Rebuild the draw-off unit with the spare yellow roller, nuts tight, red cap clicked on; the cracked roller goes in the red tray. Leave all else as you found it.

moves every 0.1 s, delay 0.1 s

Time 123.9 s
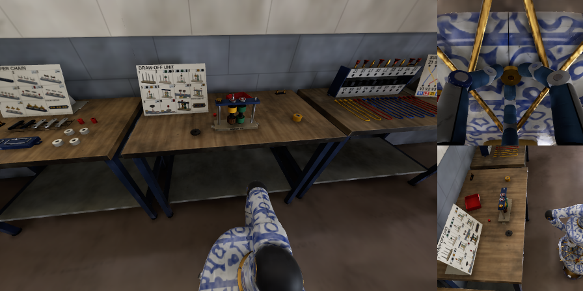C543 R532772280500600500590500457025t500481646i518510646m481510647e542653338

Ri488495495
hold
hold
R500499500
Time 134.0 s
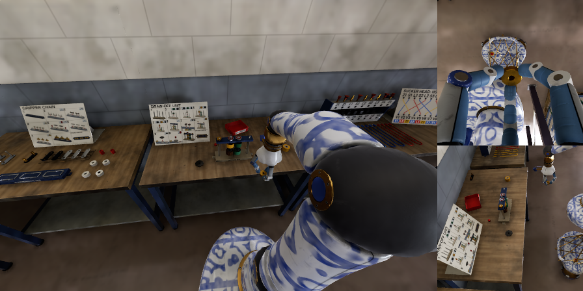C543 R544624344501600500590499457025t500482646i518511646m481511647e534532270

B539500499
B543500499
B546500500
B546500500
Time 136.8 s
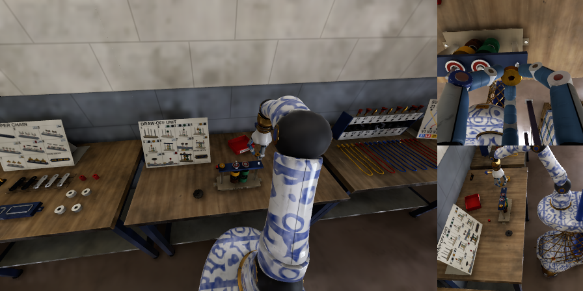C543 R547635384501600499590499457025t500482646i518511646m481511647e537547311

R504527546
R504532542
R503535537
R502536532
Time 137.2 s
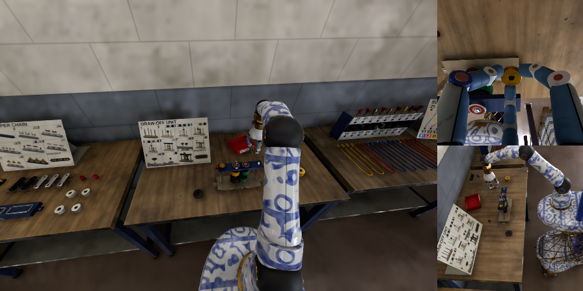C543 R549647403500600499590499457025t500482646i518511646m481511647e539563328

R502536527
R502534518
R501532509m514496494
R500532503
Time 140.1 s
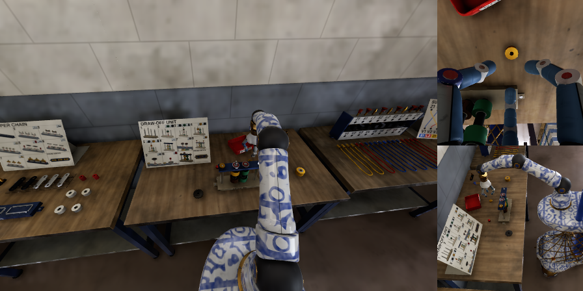C543 R548659412501600500589500455046t500469646i527516647m473516647e539572334

R475464477500508500500
R471466474500509500500
R468467472499510500500
R467468471499510500500
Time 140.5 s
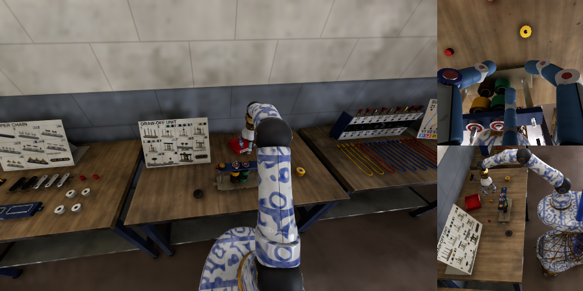C543 R536644401501600501583500444046t500469646i527516647m473516647e532557323

R467470470499510501500
R466473469499510501500
R464479467499510500500
R462486466499510500500
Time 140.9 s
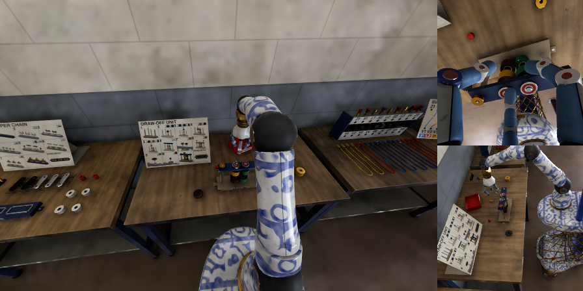C543 R522633388501600501574500433046t500469646i527516647m473516647e526547310

R461492465499510500500
R462498466499510500500
R467504472499508500500
R474508478499506501500
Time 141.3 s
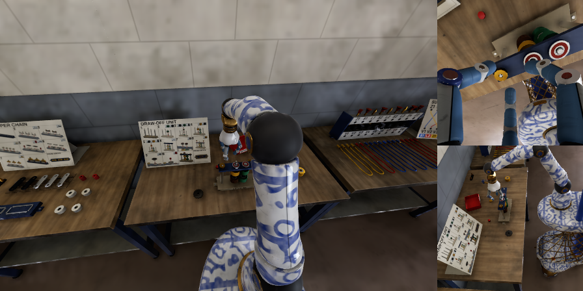C543 R506631375501600501564500423046t500469646i527516647m473516647e521541299

R484515486499504501500
R493521493
R498521499
R499517500
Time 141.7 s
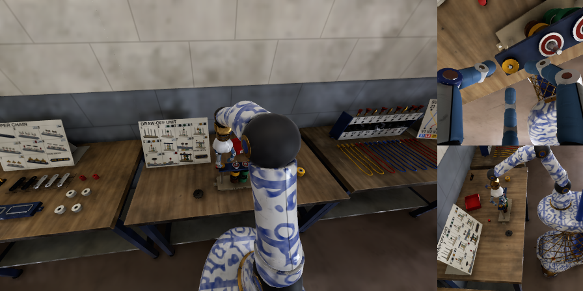C543 R502639371500600500562500421046t500469646i527516647m473516647e520541299

R500509500
hold
hold
hold
R500504500500501500500t500501500i499499500m501499500
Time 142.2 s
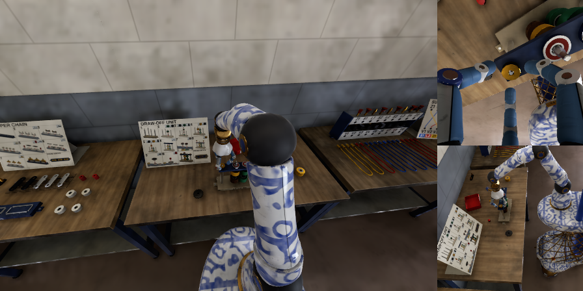C543 R502641371500600500562500421046t500469646i527516647m473516647e519542300

R500508500
R500509500500501500500
R500508500500501500500
R501505499
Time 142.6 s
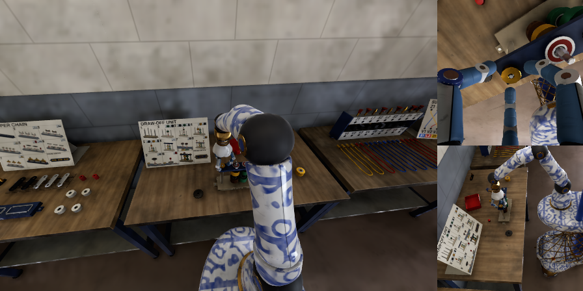C543 R502644371500600500560500420044t500470646i526515647m474515647e519543301

hold
hold
hold
Rt500502500i497498500m503498500
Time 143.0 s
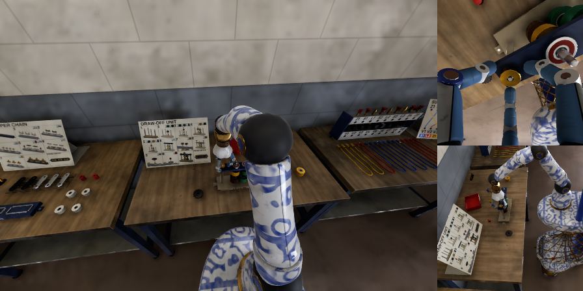C543 R502645370500600500560500420043t500470646i526515647m474515647e519543301

Rt500505500i495497500m505497500
hold
Rt500505500i495497500m505497500
Rt500505500i495497500m505497500
Ri495497500m505497500
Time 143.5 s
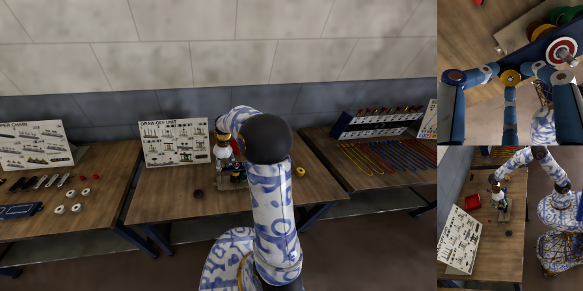C543 R502645370500600500560500420032t500476646i520512647m480512647e519543301

Rt500505500i495497499m501499499
Rt500505500i499500499m500500499
Rt500504499i493496497m508496497
Rt500507496i488493494m514492494
R500500500t500508495i487492493m515491493
Rt500508496i487493494m514492494
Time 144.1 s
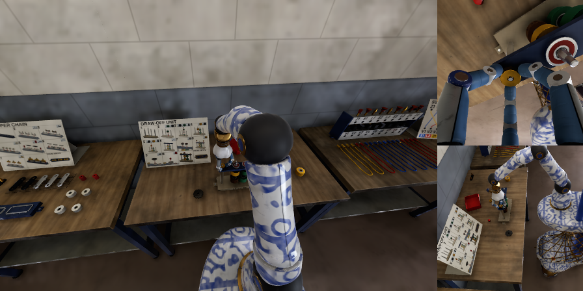C543 R502645371500600500560500420025t500480646i518510646m482510647e519543302

Rm513493494
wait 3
R500499500500496500500
R500499500500492500500
R500500500500485500500
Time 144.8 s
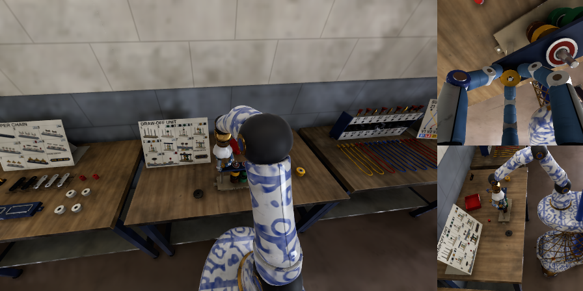C543 R502645370500600500565500424025t500480646i517510646m481510647e519543302

R500499500500477500500
R500499500500464500500e509499502
R500500500501453500500
R500499500500448500500i489492494m516495493
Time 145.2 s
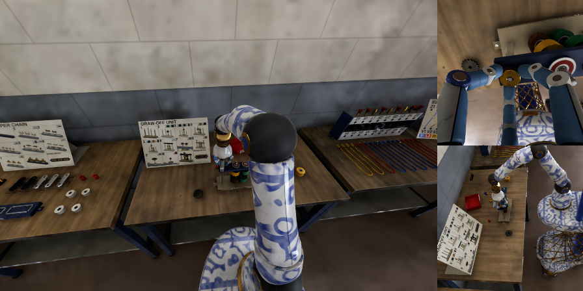C543 R502646370500600500593500464025t500480646i516511646m481509647e522543302

R500499500500447500500t500510496i488491493m518494492
R500500500500446501500t500511495i486489492m519493491
R500499500500445501500t500512495i485489492m520493491
R500499501500446500500
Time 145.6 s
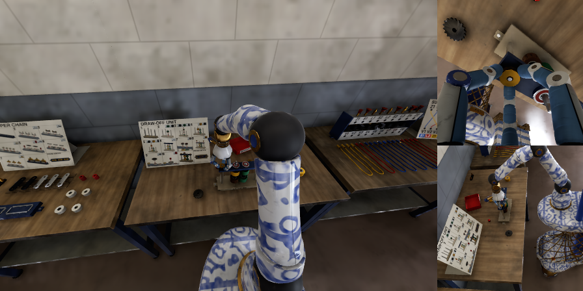C543 R502645370500600500591500542024t500480646i517510646m482509647e525543303

R500499501500447500500m519493491
R500499501500446500500
R501500501500445500500
R501500501500446501500
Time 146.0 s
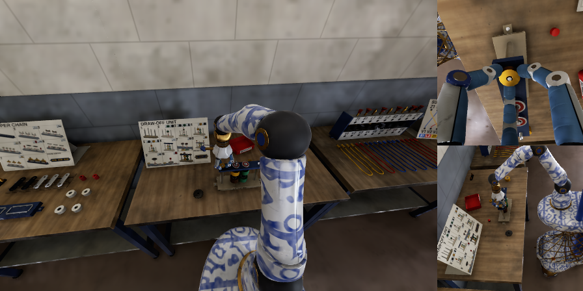C543 R502645371500600500534500594024t500480646i516510646m482509647e529543304

R501499501500447501500e513502504
R500500501500446500500
R500500501500446500500
R501500501500446500500
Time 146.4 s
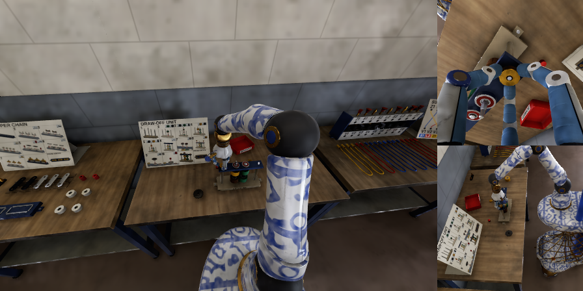C543 R502645371500600500458500591024t500479646i517509647m483509646e533544306

R501500501500445500500
R501500501500446500500t500513494m516494492
R501500501500445500500
R501500501500445500500e515505506
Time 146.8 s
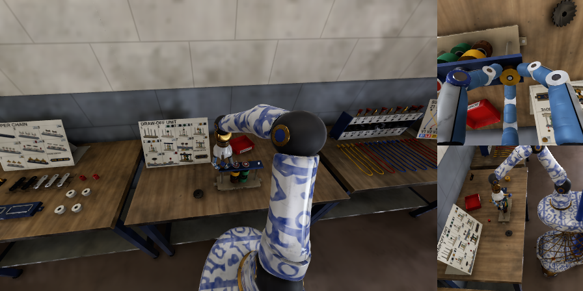C543 R502645371500600500405500532024t500480646i518509647m484510646e538545307

R501500501500446500500
R501500501500446500500
R500500501500446500500i483491491m515491492
R501500501500447500500
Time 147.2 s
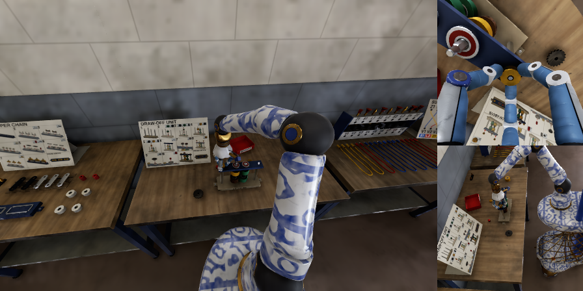C543 R502645371500600500410500455024t500480646i518510647m484511646e544547310

R501500501500446500500
R501500501500446500500e517509508
R501500501500446500500i483489490m517492491
R501500501500445500500
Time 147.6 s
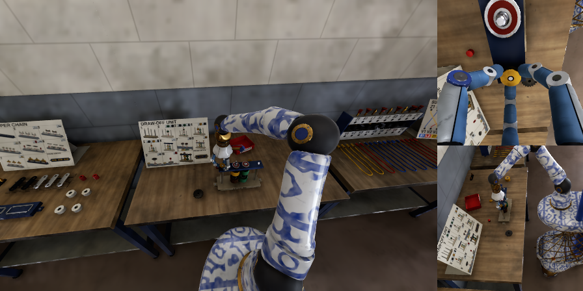C543 R502645371500600500470500405024t500481646i517511647m482510647e550551313

R500500501500450500500
R500500500500468500500
R501500500500488500500
hold
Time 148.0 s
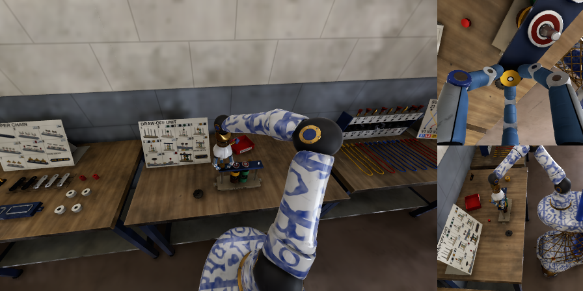C543 R502645371500600500517500402024t500481646i516511646m482510647e554553315

Rt500511495i485488491m518492491
Rt500508496i488491494m514494494
R500500500500502500500t500503499i496497498m505498498
R500500500500505500500t500499500i500501500m499500500
R500500500500507500500t500499500i501501500m499501500
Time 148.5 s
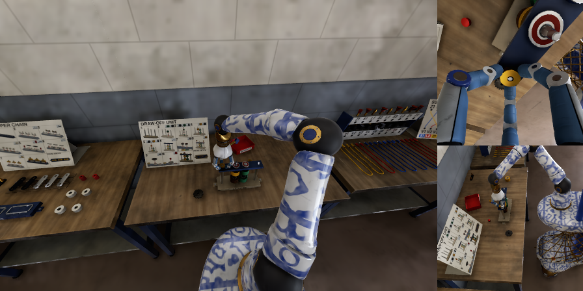C543 R502645371500600500514500401026t500480646i517511647m481511647e554553315

R500500500500511500500t500498500i501501500m499501500
R500500499500527500500t500498500i502501500m498501500
R500500499500544500500t500494500i505503500m495502500
R500500500500552500500i506503499m495502499
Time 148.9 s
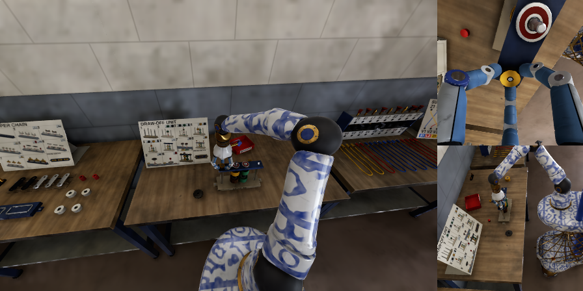C543 R502645370500600500476500403032t500477646i520513647m479513647e551551313

R500499500500553500500i504502499m497502499
R500499500500553500500i502500500
R500499500500554499500e487494495
R500500500500554499500
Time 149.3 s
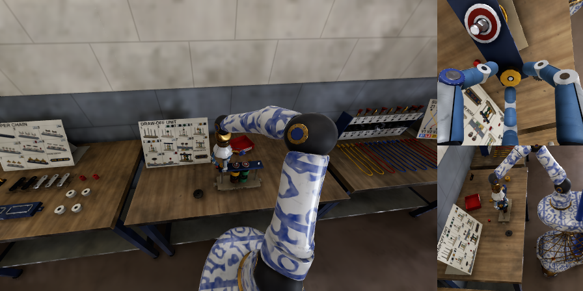C543 R502645370500600500414500448040t500473646i524514647m476514646e544547310

R500500500500553500500
R499500499500553500500
R500499500500553500500
R500499500500553500500
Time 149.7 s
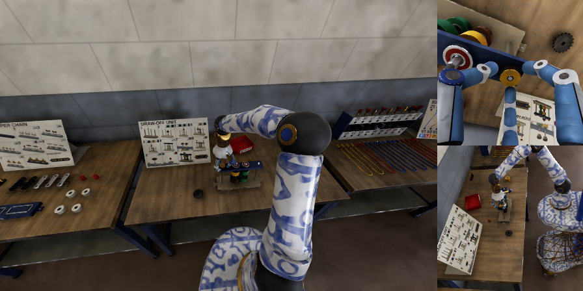C543 R502645370500600500403500524039t500473646i524514647m476514646e539545308

R500500500500553500500
R500500500500553500500
R500500500500554500500
R500499500500553500500
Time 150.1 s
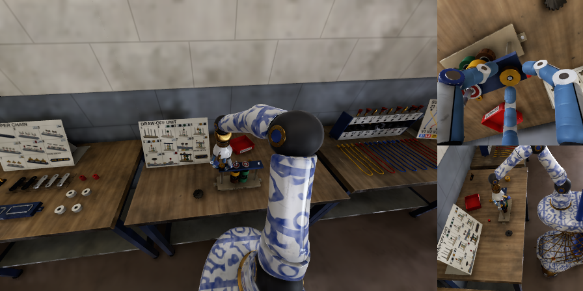C543 R502645370500600500449500586039t500473646i524514647m476514646e534544306

R500499500500553500500
R500500500500552500500
R500500500500553500500
R500500500500554500500
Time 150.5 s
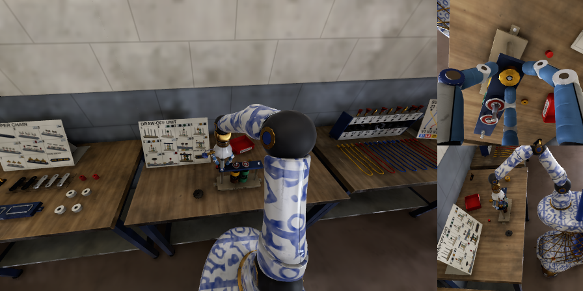C543 R502645370500600500524500597039t500473646i524514647m476514646e529543304

R500500500500554500500e494499498
R500500500500553500500
R500499500500554499500
R500499499500553499500
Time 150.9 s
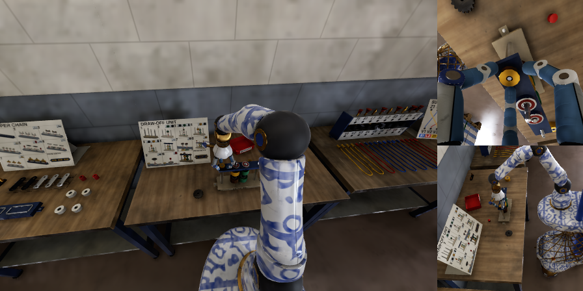C543 R502645370500600500586500551039t500473646i524514647m476514646e526543303

R500500500500553500500
R500500500500553500500
R500500500500553500500
R500500500500553500500
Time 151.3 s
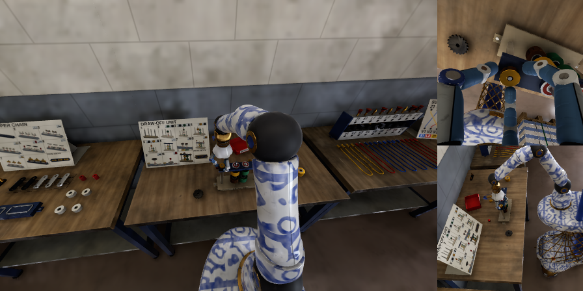C543 R502645370500600500597500475039t500473646i524514647m476514646e522543302

R500500500500550500500
R500500500500531499500
R500499500500512499500
R500499500
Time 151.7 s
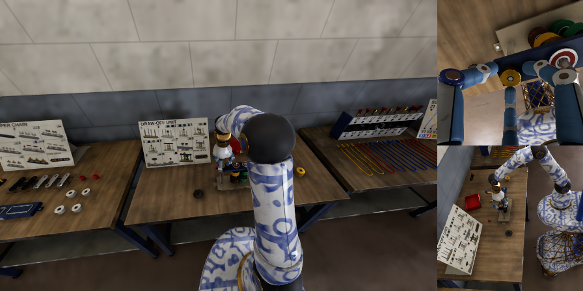C543 R502645370500600500575499433039t500473646i524514647m476514646e520543302

hold
Rt500502501i497498500m501499501
R500500500500498500500t500504501i495497500m503498501
R500500500500497500500t500504500m504497500
R500500500500496500500t500506500i495497500m505497500
